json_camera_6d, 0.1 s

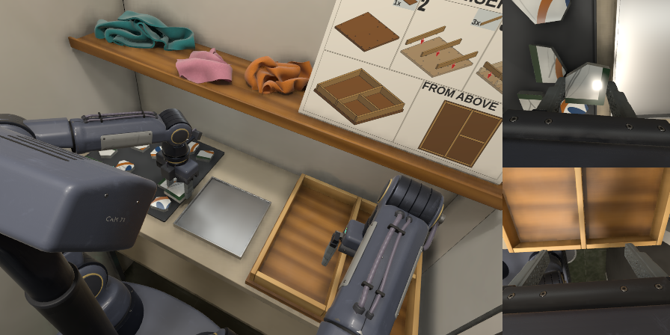R 209 211 600, -12 71 70, 91 36 -22, 110. L -209 60 865, -12 70 70, 83 46 -32, 59. Base. Camera 717, 12 -70 -70
{"right": {"position": [0.209, 0.211, 0.600], "rotation": [0.406, -0.609, 0.682, 0.906, 0.363, -0.216], "gripper": 0.110}, "left": {"position": [-0.209, 0.060, 0.865], "rotation": [0.550, -0.544, 0.634, 0.827, 0.462, -0.321], "gripper": 0.059}, "base": [0.000, 0.000, 0.000]}

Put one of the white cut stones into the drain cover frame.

{"right": {"position": [0.209, 0.211, 0.600], "rotation": [0.406, -0.610, 0.681, 0.906, 0.363, -0.215], "gripper": 0.110}, "left": {"position": [-0.168, 0.089, 0.844], "rotation": [0.524, -0.558, 0.643, 0.843, 0.446, -0.301], "gripper": 0.055}, "base": [0.000, 0.000, 0.000]}
